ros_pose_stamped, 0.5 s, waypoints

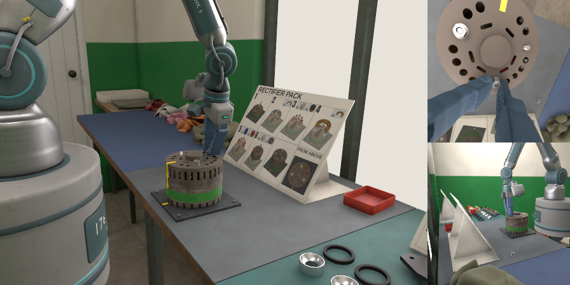R 413 245 132, -8 24 -97, -30 92 26, 12. Camera 328 -631 399, 10 96 -27, 99 -11 0
pose: {position: {x: 0.4134, y: 0.2449, z: 0.1320}, orientation: {x: 0.154, y: -0.980, z: -0.127, w: 0.019}}
gripper: {position: 0.0118}

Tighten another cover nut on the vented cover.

pose: {position: {x: 0.4152, y: 0.2427, z: 0.1320}, orientation: {x: -0.027, y: -0.991, z: -0.129, w: -0.005}}
gripper: {position: 0.0095}
